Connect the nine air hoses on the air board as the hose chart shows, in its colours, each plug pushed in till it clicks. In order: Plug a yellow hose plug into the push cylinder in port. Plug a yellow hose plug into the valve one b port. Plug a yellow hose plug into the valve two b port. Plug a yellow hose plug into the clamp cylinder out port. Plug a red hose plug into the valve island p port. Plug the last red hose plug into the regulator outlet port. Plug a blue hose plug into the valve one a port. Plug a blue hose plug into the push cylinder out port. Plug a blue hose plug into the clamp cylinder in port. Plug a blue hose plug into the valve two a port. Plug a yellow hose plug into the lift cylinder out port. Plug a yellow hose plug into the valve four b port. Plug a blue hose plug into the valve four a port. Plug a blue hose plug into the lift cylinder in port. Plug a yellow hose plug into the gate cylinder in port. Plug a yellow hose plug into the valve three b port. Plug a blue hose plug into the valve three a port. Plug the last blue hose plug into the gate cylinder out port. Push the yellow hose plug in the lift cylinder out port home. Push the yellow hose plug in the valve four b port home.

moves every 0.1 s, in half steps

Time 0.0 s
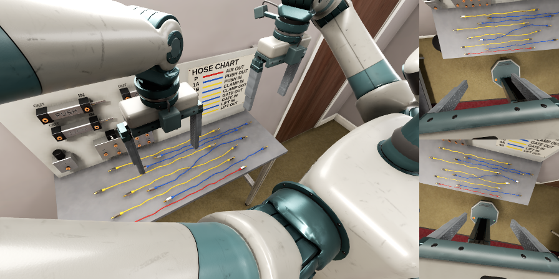C550 R540590359500600500584500555128e593545422 L476601313501600500584499555128e447512236

R504498498 L504498498
B499503500
B498512499
B496524497
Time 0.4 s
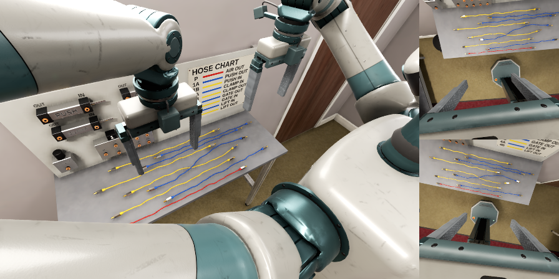C550 R539590358499600500584501555128e591545420 L475600312500600499584500555128e446512235

B495535496
B493545496
B492553495
B491557494
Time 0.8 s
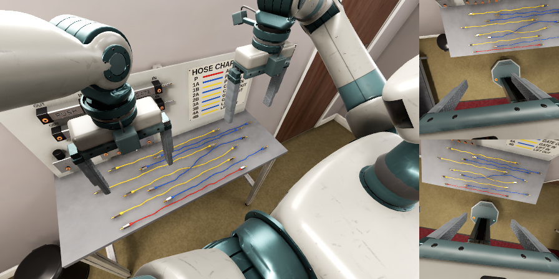C550 R524590343500600500584500554128e579545407 L459601299501600500584499554128e431512224

B490559494
R506500502 B490559494
B491556494
B492550495
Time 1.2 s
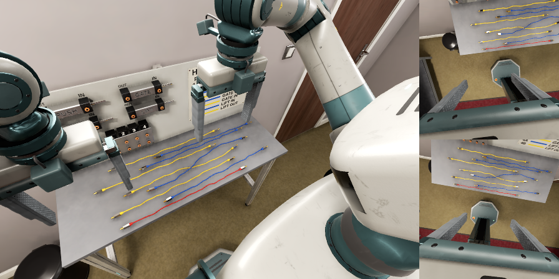C550 R506590327500600500585500552128e563545390 L441601283501600500585499552128e411512210

B493542496
B495533496
B497522497
B499510499
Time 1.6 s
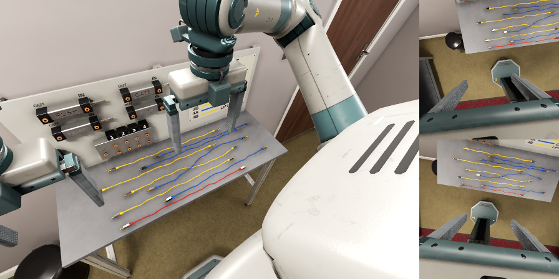C550 R497590319500600500586500551128e553546380 L431601276501600500586499551128e399511202

hold
hold
hold
hold
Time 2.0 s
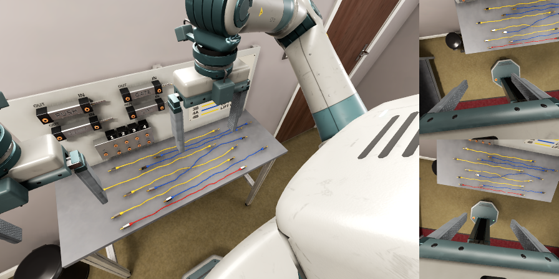C550 R498590321500600500586500551128e553546380 L432600277501600500586500551128e399512202

hold
hold
hold
hold
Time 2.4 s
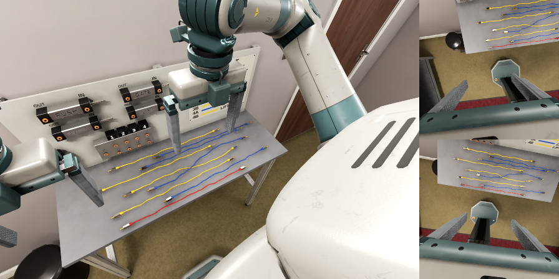C550 R497590319500600500586500551128e552545380 L431601276501600500586499551128e399512201

hold
L504498501
hold
hold
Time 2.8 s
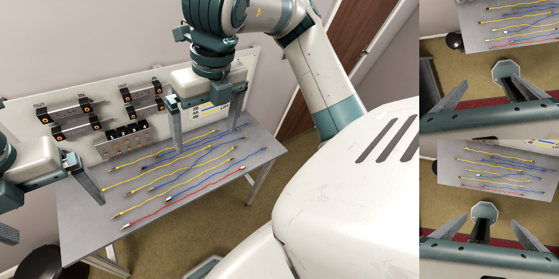C550 R497590320500600500586500551128e552545380 L431601277501600500586499551128e399512201

R502500497 L502500497
R504506498e502512501 L504506498e499508504
R506518499e502524501 L506518499e499518504
R504532501e502538501 L504530501e499534504
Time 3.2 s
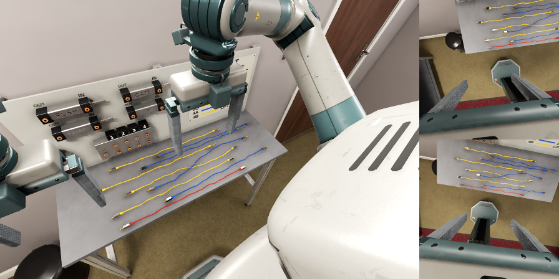C550 R497592320500600500586500551128e552547380 L431602277501600500586499551128e399513201

R504546501e502550501 L503544500e499546504
R503558500e500560503 L503556500e498554506
R503566500e499566504 L502566497e497558508
R504562498e499564504 L504562498e497556508
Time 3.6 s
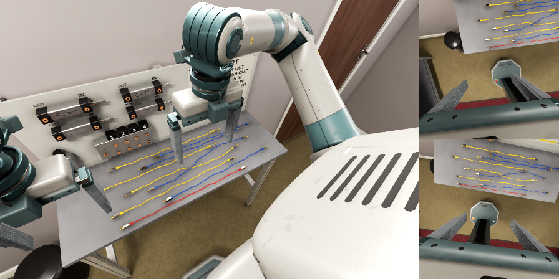C550 R497601320500600500586500551128e552555380 L431612277501600500586499551128e398521202

R504558498e500560503 L504558498e498554506
R504554498e499558502 L504554498e499554504
R504554498e499560502 L504554498e499554504
R503552500e499558502 L503552500e499554504
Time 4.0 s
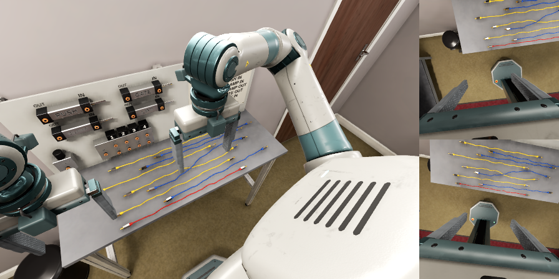C550 R497611320500600500586500551128e552565380 L431621277501600500586499551128e398530202

R503554500e502558501 L503552500e499554504
R503554500e502558501 L503552500e499554504
R503552500e502558501 L504552498e499554504
R504552498e500558500 L504552498e499554504
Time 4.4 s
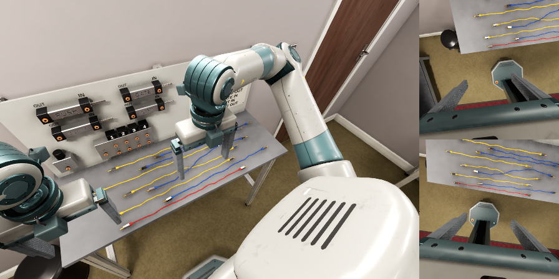C550 R497620320500600500586500551128e552574380 L431630277501600500586499551128e398539202

R504552498e500558500 L504552498e499554504
R504552498e500556500 L503550500e499554504
R503552500e502556501 L503552500e499554504
R503552500e502556501 L503550500e499554504
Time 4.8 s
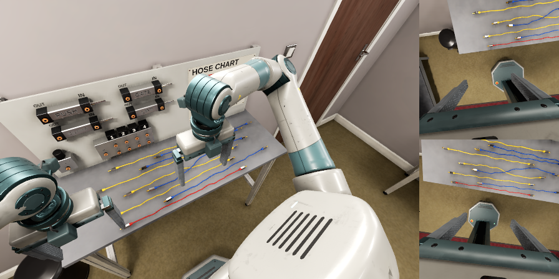C550 R497628320500600500586500551128e552582380 L431639277501600500586499551128e398548202

R503552500e502558501 L504552498e499554504
R504552498e499558502 L504552498e499554504
R504548498e500556500 L503548500e500554503
R504540498e501550498 L503540500e503554500
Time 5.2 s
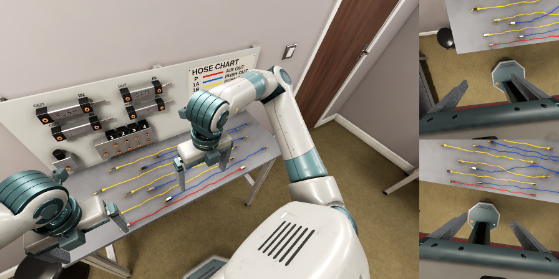C550 R497637320500600500586500551128e552591380 L431648277501600500586499551128e398557202

R503528500 L503526500e503540500
hold
hold
hold
hold
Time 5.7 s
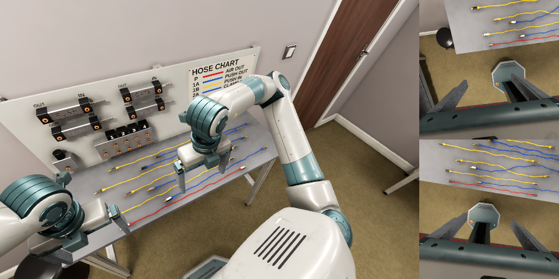C550 R497639320500600500586500551128e552595380 L431650277501600500586499551128e399562201

hold
L500500500
L496500505504500501500
L491500511509502502500
L486500517513502503500e497506488
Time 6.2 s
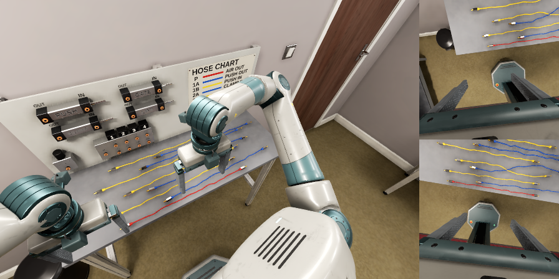C550 R497640320500600500586500551128e552595380 L431650278501600502586499551128e398562201

L478500524516504502500e499506482
L473498530520504503500e499508476
L467496538525506504500e497512469
L461494543531506507500e495518465
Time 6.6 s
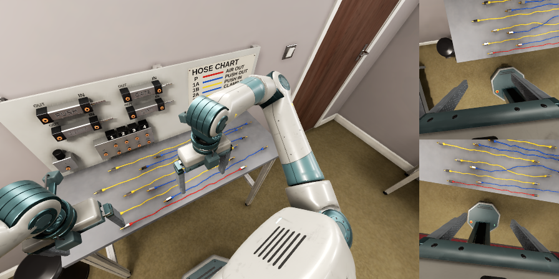C550 R497640320500600500586500551128e552595380 L426650282499599512587495549128e398564196

L454492548535508507500e494524459
L448488553538510510500e492528453
L444482555542512511500e492534450
L441476558546514513500e491536447
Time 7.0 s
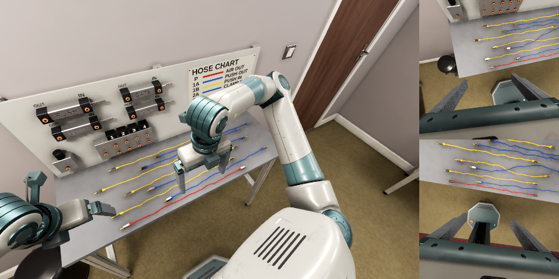C550 R497640320500600500586500551128e552595380 L417649290496595532590489542128e397568189

L440468559549518516500e491540444
L440462559551520520500e491546444
L440452559553522524500e489552443
L444446558554524528500e486560443
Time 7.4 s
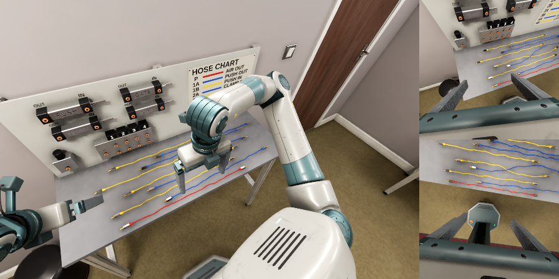C550 R497640320500600500586500551128e552595380 L407644300493582557595488529128e395576179

L450438553558526531500e486566443
L459430549558530533500e485572445
L469424542558532536500e484576449
L480420538557534541500e481582454
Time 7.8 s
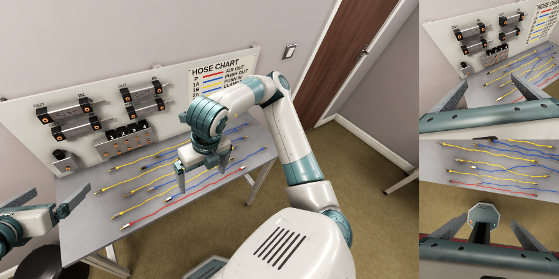C550 R497640320500600500586500551128e552596380 L399634309492558581599499511128e393587170

L495418532559536545500e480586461
L510418526559538547500e478590470
L529420518558540549500e475596477
L547424512558542552500e469604488
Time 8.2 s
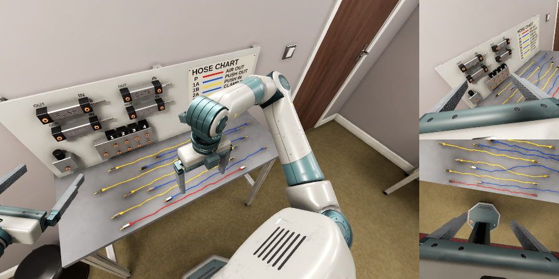C550 R497640320500600500586500551128e552596380 L399621314500528596597525493128e391600164

L565430506560544553500e466608498
L584438498560546556500
L601448489561548559500
L617460481560550563500e463600527
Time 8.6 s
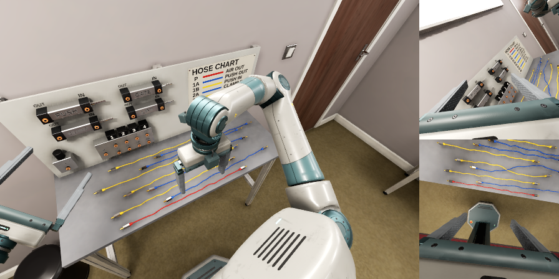C550 R497640320500600500586500551128e552596380 L410610314521498598580557484128e386616164

L632472472558550565500
L644490464557552566500
L651506455559556567500
Re497504500 L653526446558558569500e465568567
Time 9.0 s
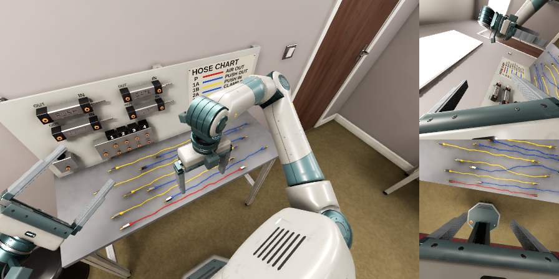C550 R497640320500600500586500551128e552596380 L432607309552482583548587489128e380630171

L651544436558560569500e463560575
L651566429557562573500e464546581
L649586422557566576500e463538591
L631602423553564575500e468528595
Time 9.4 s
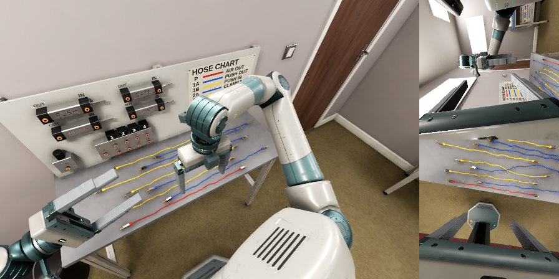C550 R497640320500600500586500551128e552596380 L456616299582487555510599509128e374638183

L611616422551564574500e471518597
L591630424548564574500e474508600
L567640426545566575500e475500598
L544646432543566575500e479488601
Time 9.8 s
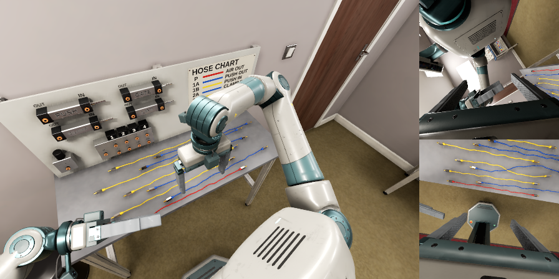C550 R497640320500600500586500551128e552596380 L472636287596514522478589539128e370641198

L517648440541564574500e485478598
L493646448537564573500e486468591
L470642458534562573500e489462591
L449632467530560575500e494454587
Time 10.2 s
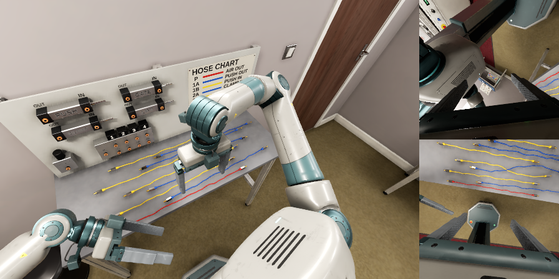C550 R497640320500600500586500551128e552595380 L473660278587550496466566567128e367637212

L431620478527558572500e498450583
L416604487522556571500e500448580
L403590497519552569500e504446572
L394574505516548569500e508442570
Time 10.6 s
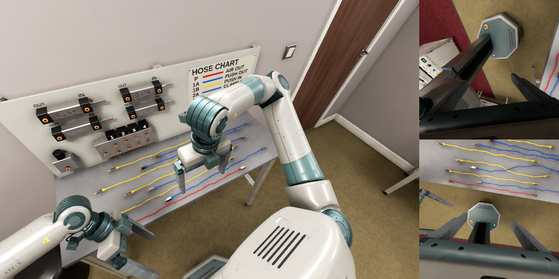C550 R497640320500600500586500551128e552596380 L460679275557580481469542585128e367629224

L389556511514546565500e510440562
L389538517511542563500e511440557
L391524518511538560500e514442550
L396512522508534557500e514444547
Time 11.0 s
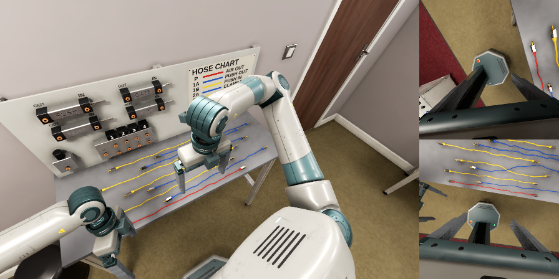C550 R497640320500600500586500551128e552595380 L442687277520595478479526594128e369620233

L400500523506530553500e516448544
L410492523504526549500e514454540
L419486522503524544500e513456531
L430482521503520538500e514460527
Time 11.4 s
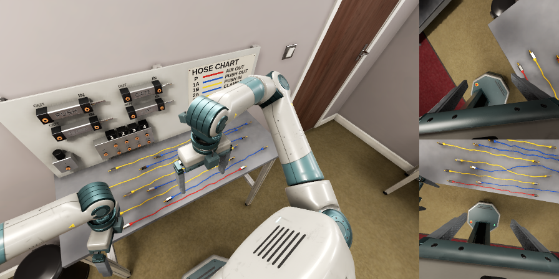C550 R497640320500600500586500551128e552595380 L426687281489597480489519598128e371612239

L439480518504516534500e514468524
L449478516502514530500e509470517
L457480512501510524500e509476515
L468484511501508518500
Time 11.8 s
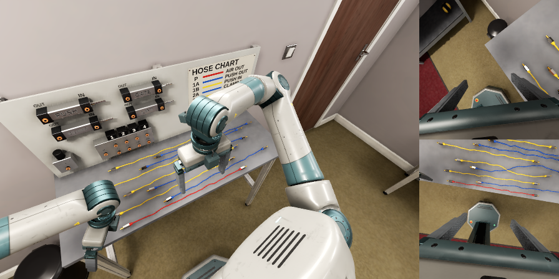C550 R497640320500600500586500551128e552595380 L416684284471594483494516598128e373606241

L479488507502506514500
L490492503
hold
L500496500
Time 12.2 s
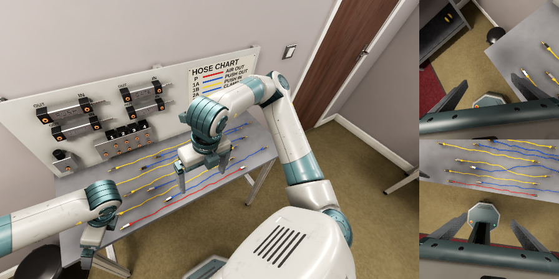C550 R497640320500600500586500551128e552595380 L413683285465592484496515599128e373605242

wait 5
L504498498
L507496498
hold
hold
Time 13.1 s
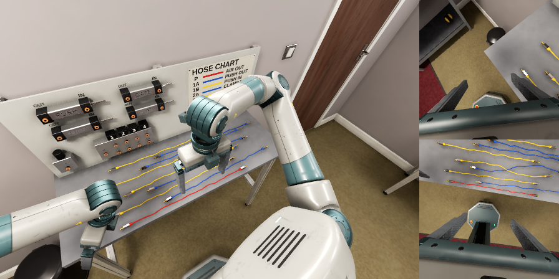C550 R497640320500600500586500551128e552595380 L413683285465592484496515599128e373605242

hold
hold
R503504505503506502500e518484497 L497504508499492504500
R503510515508514503500e535470495 L491510518499484507500
R507520533513526506500e544470497 L482516532500482510500
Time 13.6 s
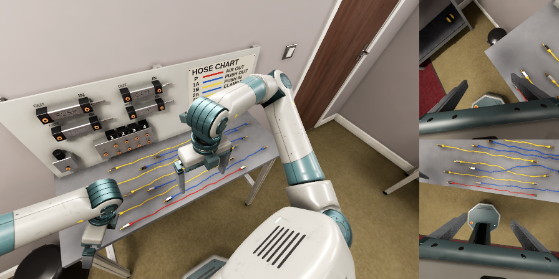C550 R497640321499600502587500549128e554593380 L413684286465592483492516598128e374605244

R508530547517534508497e543484501 L478520541498484512497
R511540563521538509500 L474522543498488512500
R512550571521540509485 L474522543500490513485
R515558581522542507500 L474518538503492512500
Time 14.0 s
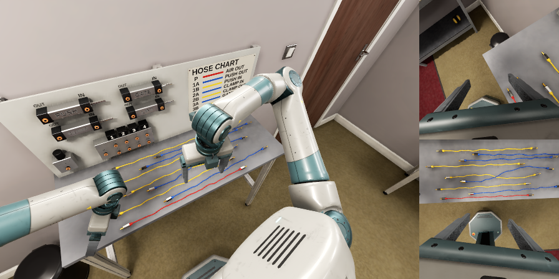C550 R498647330496599512595500530110e561591380 L408687293461589478483516597110e375607251

R517562588522542505485 L478516534503492512485
R518568599522544505500e538530517 L481514531503490512500
R518570606522542502485e541514510 L482512532504490511485e513500536
R520574610522542502500e539514508 L481514536506488512500e519488541
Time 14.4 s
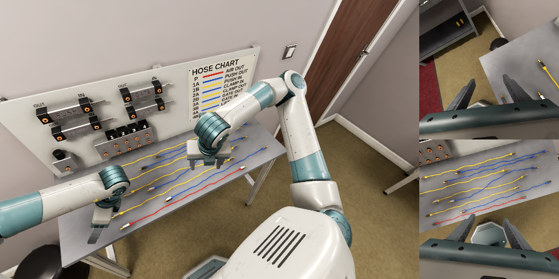C550 R500658346499597525600500506080e567595383 L405690298456587477477513596080e376608257

R521574611523542500485e528524510 L478516544504488514485e524478547
R521574611522542497500e516538515 L473522553504488514500e526490554
R517574611522542497485e503544515 L466530565503488512485e525506558
R515574612524542496500e497528510 L459538577503488512500
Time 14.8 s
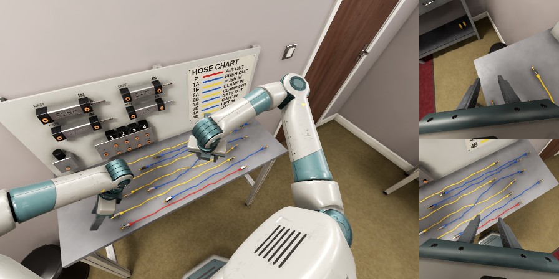C550 R503670364507593535598500482050e570600385 L400694306451584475469510595050e380606265

R517574611523542493485e488518506 L454540586503490512485
R518574609523542493500e481522505 L450540595503490512500
R519574607522542492489e477536510 L448542597502490514489
R518574606522542492500e468546511 L448540597502490514500
